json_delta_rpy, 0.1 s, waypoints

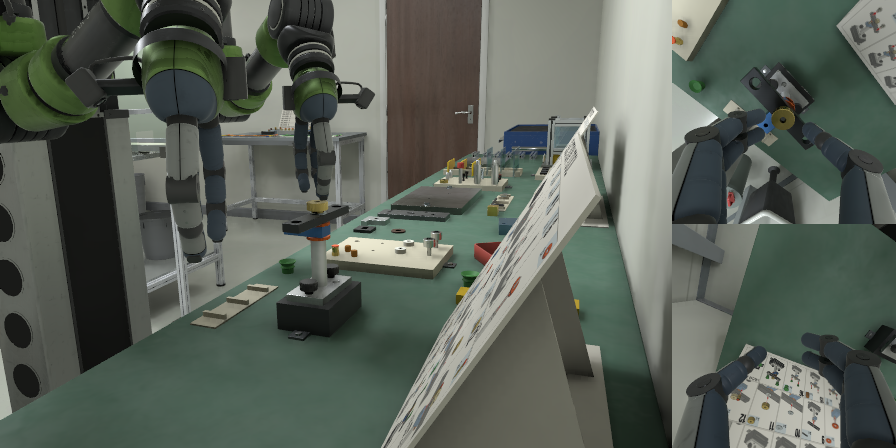R 442 -348 212, 0 0 -100, -50 87 0, 38, tips 0 -28 145, 12 27 147, -12 27 147. L 393 -19 198, -2 3 -100, 63 -78 -3, 40, tips 0 29 145, 12 -28 146, -12 -28 146. Base. Camera 711 -693 313, -39 89 -23, 92 39 -3

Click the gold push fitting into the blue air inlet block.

{"right": {"position": {"x": -0.3, "y": 0.0, "z": 0.1}, "rotation": {"roll": 0.2, "pitch": 0.0, "yaw": 0.5}, "grip": 0.31, "thumb": {"thumb_x": 0.0, "thumb_y": -0.2, "thumb_z": 0.6}, "index": {"index_x": 0.0, "index_y": -0.4, "index_z": -0.4}, "middle": {"middle_x": 0.0, "middle_y": 0.8, "middle_z": -0.1}}, "left": {"position": {"x": 0.1, "y": -0.6, "z": 12.5}, "rotation": {"roll": 0.2, "pitch": 0.1, "yaw": -0.8}, "thumb": {"thumb_x": 0.0, "thumb_y": 0.1, "thumb_z": 0.0}, "index": {"index_x": 0.0, "index_y": -0.3, "index_z": -0.1}, "middle": {"middle_x": 0.0, "middle_y": -0.3, "middle_z": -0.1}}, "base": {"forward": 0.3, "left": -0.7, "turn_left": 0.0}}
